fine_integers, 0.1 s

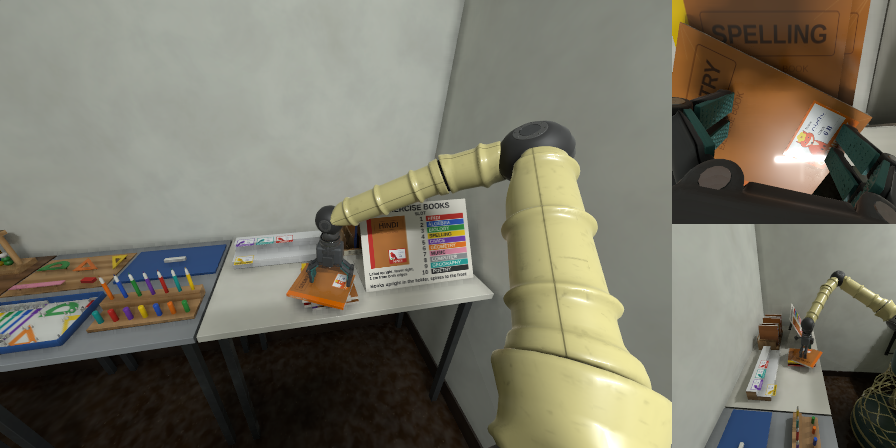R 689 -333 55, 0 0 -100, -61 -79 0, 112. Base. Head -29 28. Camera 129 -45 607, 77 -43 -47, -48 -88 0
68862,-33299,5488,29706,-10205,15,11200,0,0,0,-5053,4899

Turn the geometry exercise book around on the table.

69259,-32480,4955,30938,-5445,11,11200,-3,0,-1,-5046,4903
